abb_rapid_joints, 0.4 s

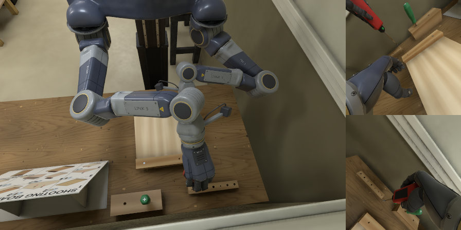R joints -7 89 -64 65 45 -89 46, 584 104 267, 5 -5 -100, 97 26 4, 34, tips -1 20 122, 19 66 124, 5 71 125, -13 76 122, -28 65 110. L joints 39 71 -94 134 36 -101 87, 363 99 122, 0 0 -100, -100 0 0, 64, tips 15 -7 124, 21 -86 125, 5 -86 125, -12 -86 122, -27 -88 109. Torso joints 606. Base. Camera 669 5 819, -46 7 -89, 11 99 2
T_ROB_R: MoveAbsJ [-6.7,89.1,-64.2,64.6,44.7,-89.4,45.8], vmax, fine, tool0;
T_ROB_R: g_MoveTo 33.7;
T_ROB_R: Set_thumb [-1.1,19.5,122.1];
T_ROB_R: Set_index [19.0,65.9,124.4];
T_ROB_R: Set_middle [4.6,70.5,125.4];
T_ROB_R: Set_ring [-13.2,75.8,122.2];
T_ROB_R: Set_little [-27.5,65.2,109.5];
T_ROB_L: MoveAbsJ [38.8,71.2,-93.9,134.4,35.8,-101.4,87.4], vmax, fine, tool0;
T_ROB_L: g_MoveTo 64.1;
T_ROB_L: Set_thumb [15.1,-6.8,123.9];
T_ROB_L: Set_index [21.0,-86.1,125.4];
T_ROB_L: Set_middle [4.5,-85.8,125.4];
T_ROB_L: Set_ring [-12.0,-86.4,121.7];
T_ROB_L: Set_little [-27.5,-88.3,109.3];
Set_torso [605.9];
Set_base [0.0,0.0,0.0];

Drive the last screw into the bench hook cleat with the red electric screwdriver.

T_ROB_R: MoveAbsJ [-4.4,91.3,-62.2,76.5,49.9,-100.8,51.8], vmax, fine, tool0;
T_ROB_R: g_MoveTo 18.6;
T_ROB_R: Set_thumb [12.7,65.4,105.3];
T_ROB_R: Set_index [19.7,42.7,114.8];
T_ROB_R: Set_middle [4.7,55.4,120.3];
T_ROB_R: Set_ring [-12.9,69.7,121.1];
T_ROB_R: Set_little [-27.5,65.1,109.5];
T_ROB_L: MoveAbsJ [38.4,71.7,-92.4,134.6,37.1,-102.1,87.2], vmax, fine, tool0;
T_ROB_L: g_MoveTo 64.0;
T_ROB_L: Set_thumb [15.2,-6.7,124.0];
T_ROB_L: Set_middle [4.6,-85.9,125.4];
T_ROB_L: Set_ring [-11.9,-86.6,121.7];
Set_torso [600.7];
